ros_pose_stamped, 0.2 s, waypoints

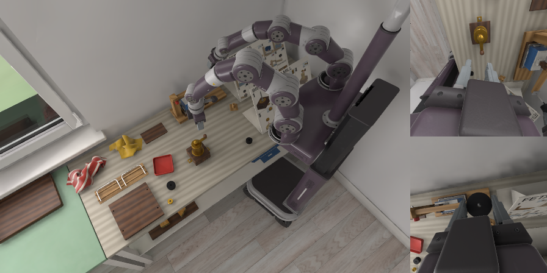R 637 20 278, 46 -9 -88, -21 -98 -1, 57. L 391 381 316, 0 0 -100, 88 -47 0, 34. Base. Camera -148 788 1345, 39 -32 -86, -72 -69 -7
right_pose: {position: {x: 0.6371, y: 0.0199, z: 0.2782}, orientation: {x: 0.965, y: -0.101, z: 0.242, w: 0.021}}
right_gripper: {position: 0.0572}
left_pose: {position: {x: 0.3909, y: 0.3812, z: 0.3165}, orientation: {x: -0.858, y: -0.513, z: 0.001, w: 0.002}}
left_gripper: {position: 0.0342}
base: {forward: 0.0000, left: 0.0000, turn_left: 0.000}

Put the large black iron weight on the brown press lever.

right_pose: {position: {x: 0.6353, y: 0.0192, z: 0.2751}, orientation: {x: 0.965, y: -0.101, z: 0.243, w: 0.021}}
right_gripper: {position: 0.0450}
left_pose: {position: {x: 0.3907, y: 0.3811, z: 0.3166}, orientation: {x: -0.858, y: -0.513, z: 0.001, w: 0.002}}
